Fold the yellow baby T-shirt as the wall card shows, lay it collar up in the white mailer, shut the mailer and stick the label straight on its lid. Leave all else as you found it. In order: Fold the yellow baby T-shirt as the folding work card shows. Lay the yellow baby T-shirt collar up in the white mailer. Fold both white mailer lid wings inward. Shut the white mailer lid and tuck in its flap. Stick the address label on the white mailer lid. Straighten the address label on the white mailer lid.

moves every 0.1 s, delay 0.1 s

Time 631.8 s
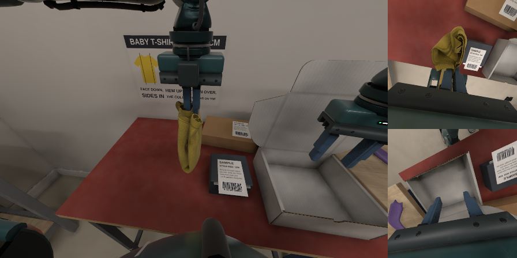C538 R578558301500600499405500531050e633521254 L503539316501600501599499486005e430487298 E507538

B492462500
B492462500
B492462500
B492461500
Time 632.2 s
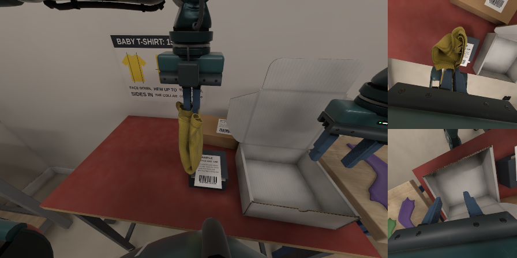C537 R578558301500600499405500531050e633521254 L503539316501600501599499486005e430487298 E507538

B493461500
B493462500
B493463500
B493465499
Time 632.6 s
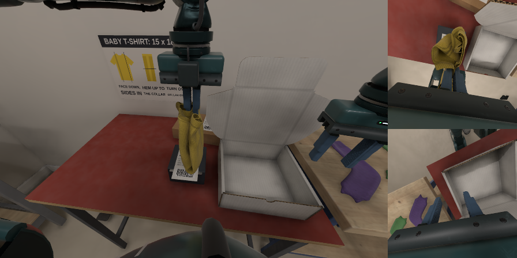C538 R578558301500600499405500531050e633521254 L503539316501600501599499486005e430487298 E507538

B493465499
B493467500
B493468500
B494470500
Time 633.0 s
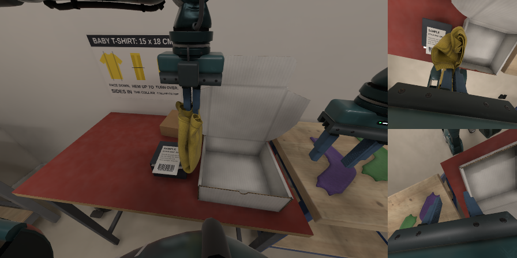C538 R578558301500600499405500531050e633521254 L503539316501600501599499486005e429487298 E507538

B495473500
B495476500
B495478500
B496480500
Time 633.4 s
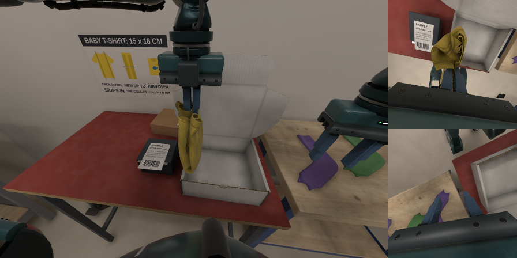C538 R578558301500600499405500531050e633521254 L503539316501600501599499486005e430487298 E507538

B497483500
B498486500
B498489500
B498492500
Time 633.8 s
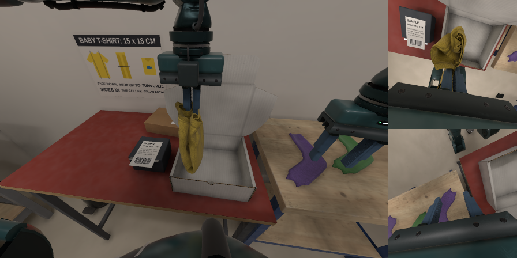C538 R578558301500600499405500531050e633521254 L503539316501600501599499486005e429487298 E507538

hold
hold
hold
hold
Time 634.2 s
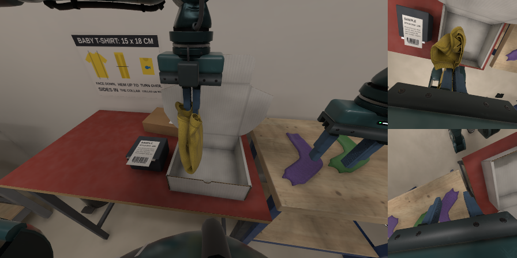C537 R578558301500600499405500531050e633521254 L503539316501600501599499486005e430487298 E507538

hold
hold
E499499
E489490
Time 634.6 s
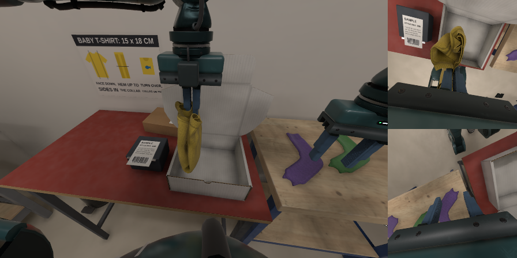C538 R578558301500600499405500531050e633521254 L503539316501600501599499486005e430487298 E507538

E475477
E469472
hold
hold
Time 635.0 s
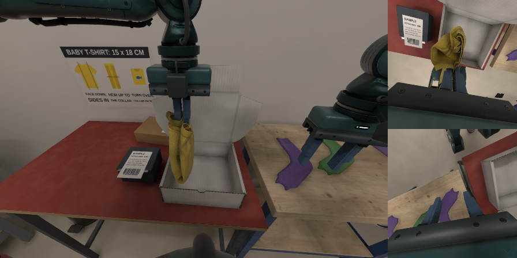C533 R573559306500600499403500524050e631522263 L496540315501600501600499494005e425488291 E502534

hold
hold
hold
hold
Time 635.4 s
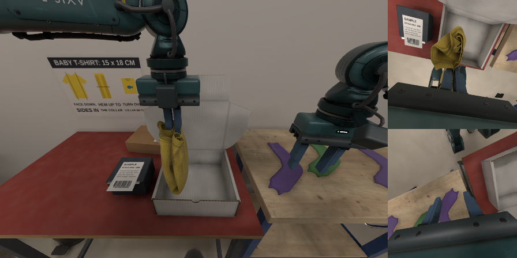C531 R570560308500600499402500520050e629523268 L493541314501600501600499498005e422489288 E500532

hold
hold
hold
hold
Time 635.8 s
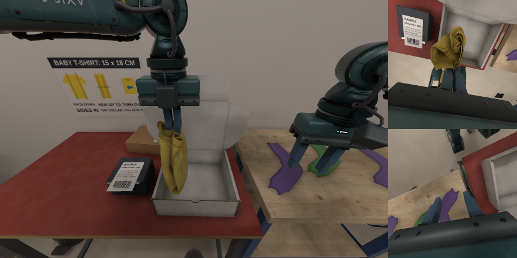C531 R570560309500600499402500520050e629523268 L493541314501600501600499498005e422489288 E500532

L498502504
L497506508
L495510512501499500500
L494512514
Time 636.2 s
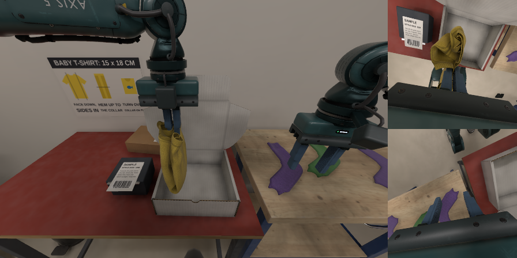C531 R570560309500600499402500520050e629523268 L492542316501600501600499498005e422489289 E500532

L494516513501500500500
L495518512
L496519508
L497520506
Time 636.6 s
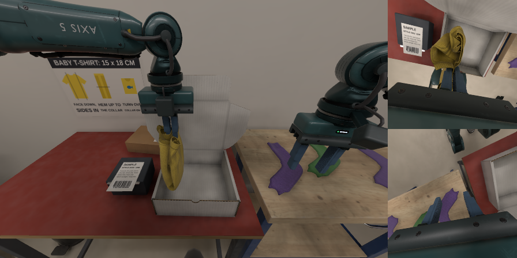C531 R570560309500600499402500520050e629523268 L490549322501600502600499499005e421493291 E500532

L498520505501500501500
L499520503
L499521502500500502500
L499522502500500502500
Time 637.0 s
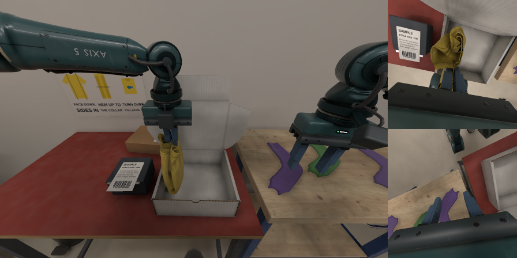C531 R570560309500600499402500520050e629523268 L489558324500600503600500499005e420496293 E500532

L499522501500500503500
L499522500500500504500
L501521500500500505500e513501506
L504519500500500506500
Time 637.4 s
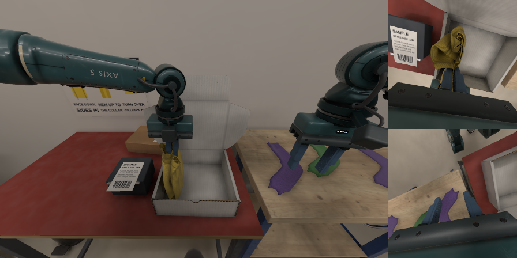C531 R570560309500600499402500520050e629523268 L489568324496600503600505499005e422499297 E500532

L508516500501500508500
L512514500500500509500
L515513500500500509500
L516513500500500508500
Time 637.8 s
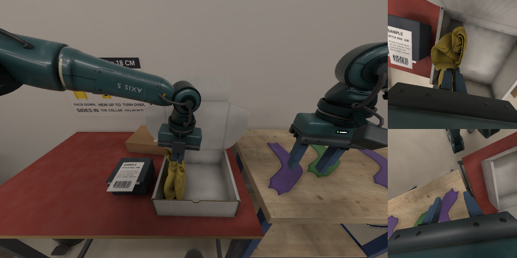C531 R570560309500600499402500520050e629523268 L492576324484599503599516499005e433499300 E500532

L515514500500501506500
L514515500500500505500
L513516500501500504500
L513516500501500504500
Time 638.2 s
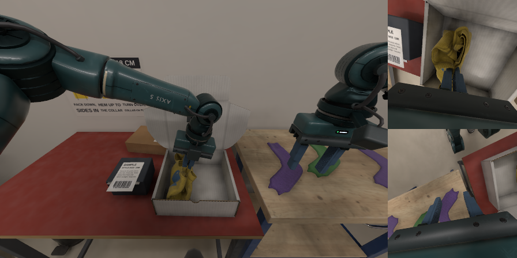C531 R570560309500600499402500520050e629523268 L499582324474597503597526498005e445502303 E500532

L513516500500500503500
L514516500
L515514501500500499500
L516514501500500497500
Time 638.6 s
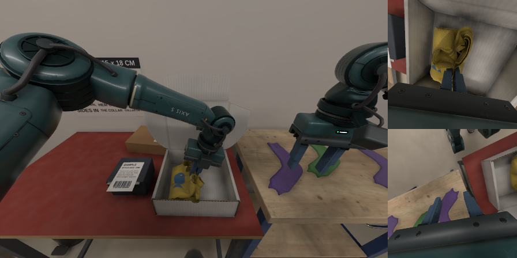C531 R570560309500600499402500520050e629523268 L505589324470595503595530498005e454507305 E500532

L516515500500500494500
L515516499500500492500
L512512499500500492500
L508508500500500494500
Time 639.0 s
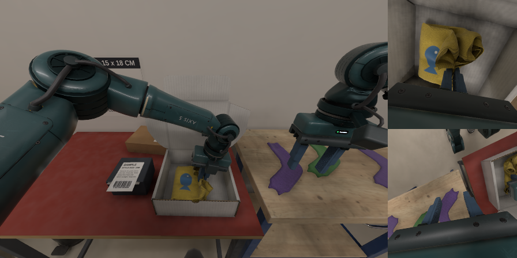C531 R570560309500600499402500520050e629523268 L511596325478597503597522499005e457511307 E500532

L504504500
L502502499500500499500
hold
L500500500
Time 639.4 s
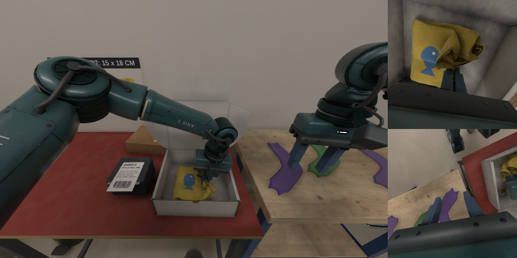C531 R570560309500600499402500520050e629523268 L514598324483599503599517499005e456513308 E500532

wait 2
L497499501
L493499501
L492500501500500498500
L494501501500500496500
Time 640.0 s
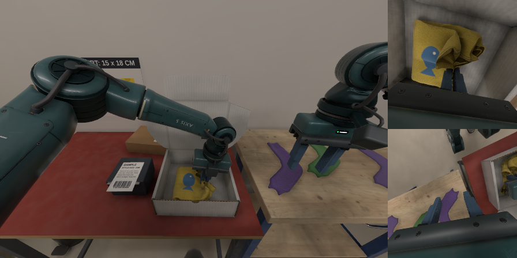C531 R570560309500600499402500520050e629523268 L513598325483599503599517499005e455512308 E500532

L497501501500500496500
L502501501500500496514
L506501501500500495510
L508500500500500495520
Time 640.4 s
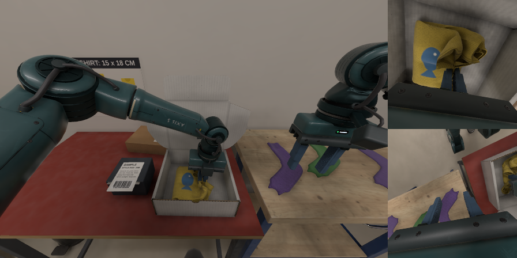C531 R570560309500600499402500520050e629523268 L511598325489599503599511499008e450512308 E500532

L509500499500500496500
L509501500500500498526
L509501500
L509500500500500499520
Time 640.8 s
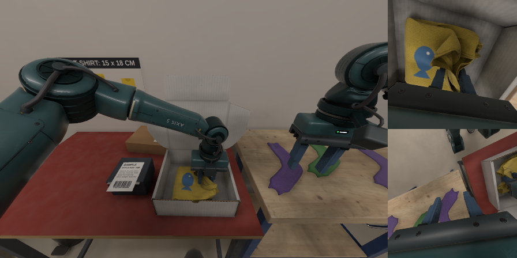C531 R570560309500600499402500520050e630523268 L515598325495600503600505499034e450513309 E500532

L507499500500500498500
L505498500500500496500
L503499500
hold
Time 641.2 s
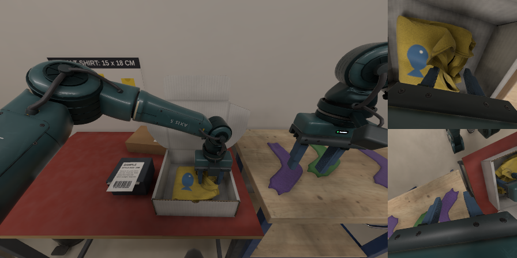C531 R570560309500600499402500520050e629523268 L518598325498600503600502499054e451514309 E500532

hold
hold
hold
L500494501
L500488501501500500496
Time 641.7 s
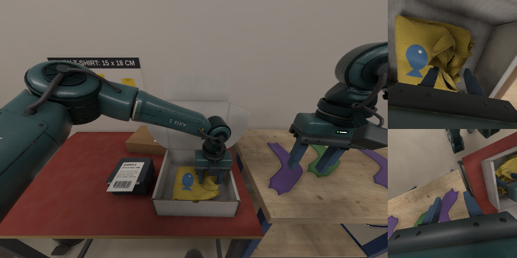C531 R570560309500600499402500520050e629523268 L518598325499600503600501499054e451514309 E500532

L500482500502500499500
L499478500503500499487
L493481500504500499500
L487487501505500499484e487483492
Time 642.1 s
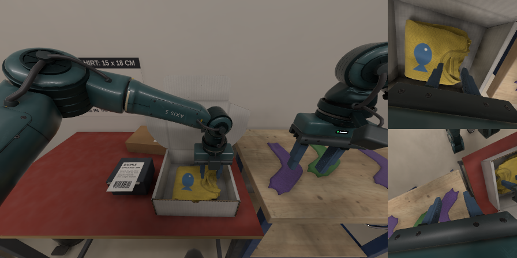C531 R570560309500600499402500520050e629523268 L518589325500600506600500499037e449510307 E500532

L482494502505500500500e485486493
L479498504504500500487
L477500506504500500500
L477500507504500500492
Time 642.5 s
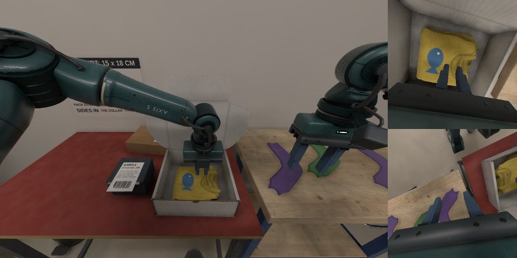C531 R570560309500600499402500520050e629523268 L510587326501599513600499499015e442504304 E500532

L479502508505500500500
L481507509505500500500
L486514509504500500500
L493519507503500500500
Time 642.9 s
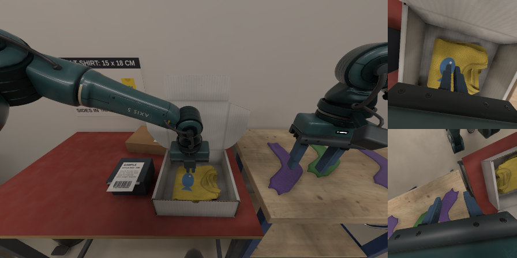C531 R570560309500600499402500520050e630523268 L501589330501598521600499498008e434503303 E500532

L504517506503500500500
L514512505503500501503
L520506503502500501503
L523502500501500500497
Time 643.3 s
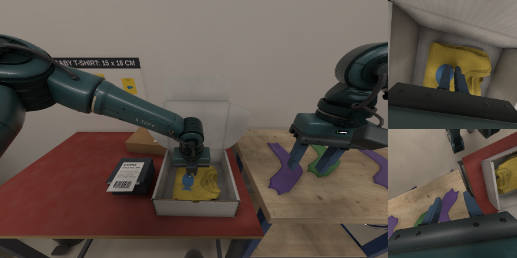C531 R570560309500600499402500520050e629523268 L504596333500597525600500498011e438506305 E500532

L525501500
L526502501
L525502502501500500500
L523501502
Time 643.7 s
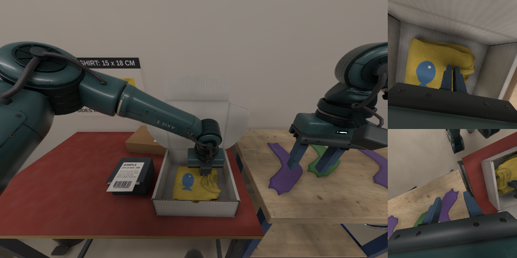C531 R570560309500600499402500520050e629523268 L515597333500597525600500499005e447508307 E500532

L524499502
L523498501501500499500
L515492499e513495496
L507484496501500500500e505490494
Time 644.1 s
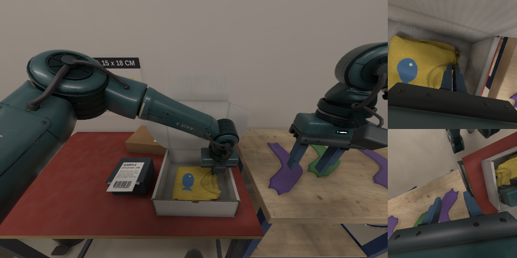C531 R570560309500600499402500520050e629523268 L524596333501596526600500499005e456511307 E500532

L503479494e499488494
L501479492
L499483494
L499488496
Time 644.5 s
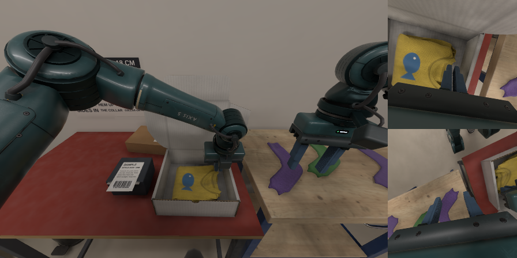C531 R570560309500600499402500520050e629523268 L526587331501596527600500499005e457505304 E500532

hold
L500498500
L500500500
hold
L499499499
R500499502499503500500 L497493494501501500500
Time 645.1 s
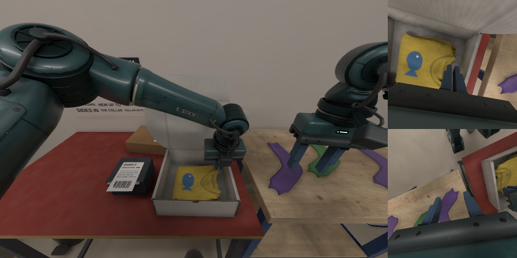C531 R570560309500600499402500520050e629523268 L525585330501596527600500499005e456504303 E500532

R501498505498507501503 L494485489502502500504
R501497507495511502500 L490477485503503500500
R501496510493514502493 L486474484504505500503
R501495511493515502500 L481474486505507500500
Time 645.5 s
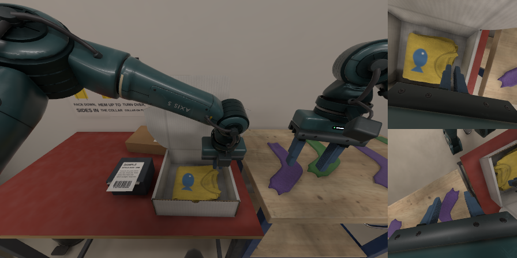C531 R570559310498600496404499529053e629522269 L523579326501595530600500496008e452499301 E500532

R500495511493515503494 L478476490506508500503
R500496511493515504500 L477478495506508500500
R501496512492515504500 L475479498506509499500
R500495513492515505500 L471481500507510499500
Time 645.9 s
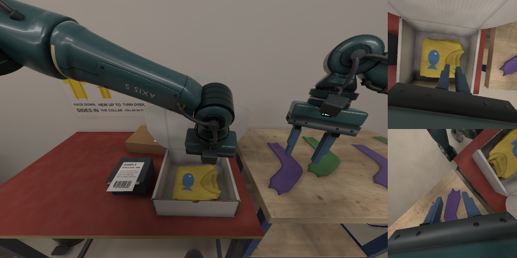C531 R570557315491599486414500550045e627522273 L513568321506592538599500484014e440491295 E500532

R498495513493515505500 L466483501508512498505
R498497512494514506500 L464485502508513498500e447502480
R498498512494514506497e498499502 L463486503508513498500e446507477
R499497512493513507500 L465487502508514497500e445515476
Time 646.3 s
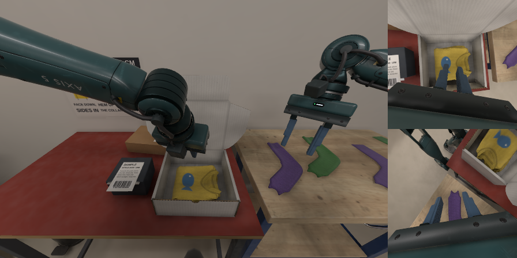C531 R570556320479595478427500568045e625522276 L499561321516587547594500467019e419490287 E500532

R499496513494513507496 L466488503508514496505e445523476
R499497514494513507500 L465488504508514496500e445529473
R498496514495513508500 L466489505507515496500e449535470
R497496514495513508500 L469490506507516495500e457538470
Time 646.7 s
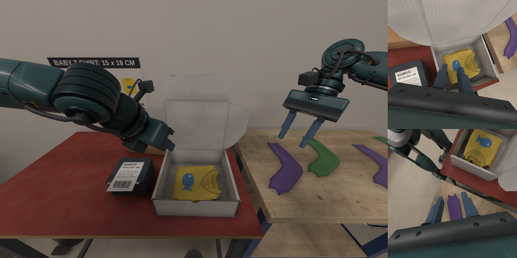C531 R569554325464590474443501582040e624522277 L483555322532579552585501448024e394500276 E500532

R498495515495513508500 L472490508507516495504
R498495515496513509500 L474491510506515495500
R497495515497513509497 L475492513505515495500
R496495515497512509507 L476492514505516495500
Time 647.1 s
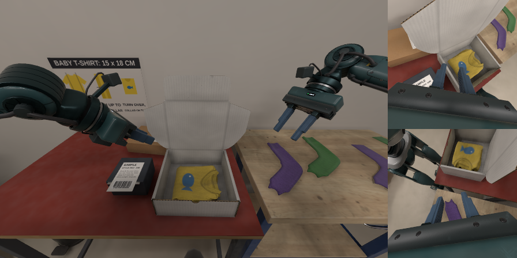C531 R568552332448582477460501592040e624523278 L469552326550571550570501429028e378516263 E500532

R495495515497511509500 L476493514504517495504
R494495515497511509500 L478493516504517495500
R493495515498511509497 L481494519504516495500
R494495515498512510507 L483495521503516495500
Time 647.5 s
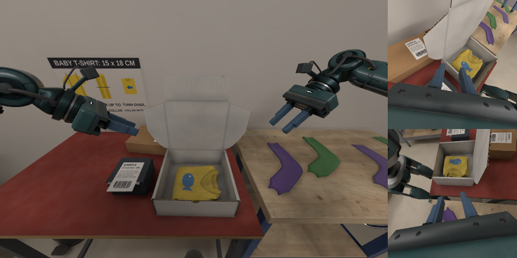C531 R565550338434573483477501597037e624525279 L459548333567563540551500414032e373526258 E500532

R494496515498511510500 L483495523503517495500
R492497517499510509500 L486496524503517495500
R490498518500510509500 L491497524502517494505
R487499519500510510500 L498499523501517494500
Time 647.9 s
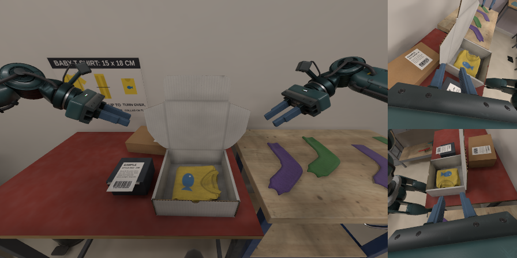C531 R561548345422562493493502600034e625528279 L451546343579556524528501404032e375528265 E500532

R485500520500509510500 L503501523501516495500
R486502517500506507500 L508503519501511497497
R489502511501503504500 L511504512501506499500e513497517
R494500505501501502500e498498502 L508503505
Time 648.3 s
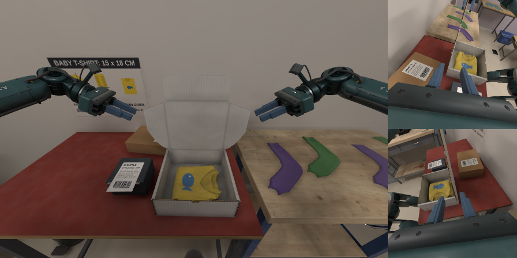C531 R556548352415552503504502600034e624530281 L451547352587550507507501400037e383528280 E500532

R498500501
hold
hold
L500500501
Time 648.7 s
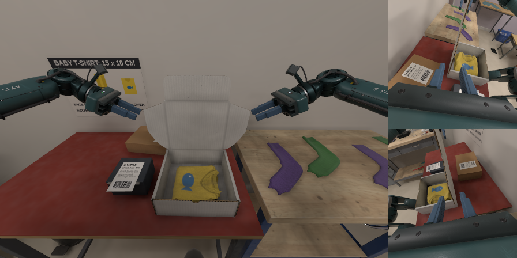C531 R553548355414550504506501600034e623530282 L453548354587549504504501400034e385527282 E500532

hold
L500500500
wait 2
R497502499500499500494 L507503502500504499494
R492506498500498500486 L515506503500507499486
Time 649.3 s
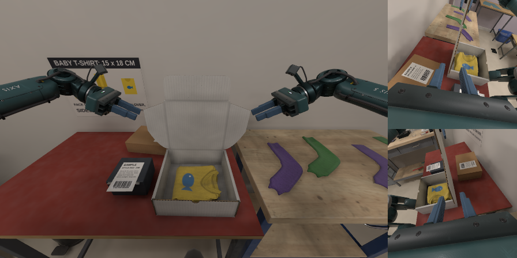C531 R553548355414550504506501600034e623530282 L453548354587549504504501400034e385527282 E500532

R487510499500498500500 L519510503500505500500
R483512500500499500487 L519511501500502500489
R483510500 L517511499
R485508501500500500497 L514509500500500500496
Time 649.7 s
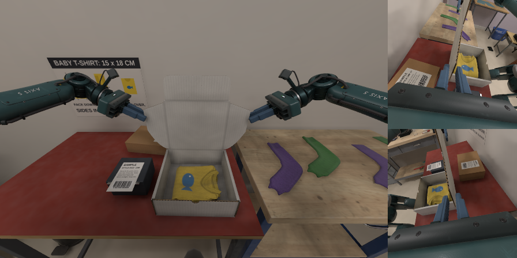C531 R548552354413550502504501600012e622531283 L461551355587549498497501400013e389528287 E500532

R489505501 L511506499
R493503500 L507503499500499500500
R497501498500504500500 L503502498500496500500
R499501497500508500500 L501501497500492500500
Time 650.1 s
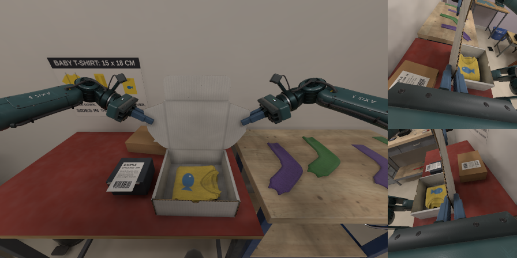C531 R543554354413550502503501600008e621532285 L466554355587549498497501400007e390529288 E500532

R500500495500512500500 L501499496500488500500
R500500494500515500500 L500500496500485500500
R499500493500517500500 L500500495500483500500
R498500493500518500500 L500500493500482500500
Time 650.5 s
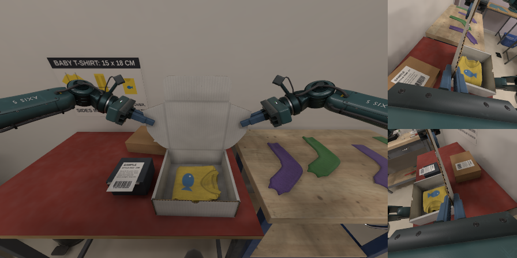C531 R543555353415550517521501598008e626532278 L466554353586549513514501401008e384529281 E500532

R498499493500518500500 L501500493500482500500e489489478
R497500492500518500497e508491480 L503500493500482500500e492486480
R496500493500518500507 L504500494500482500500
R495500493500518500500 L505500494500482500500
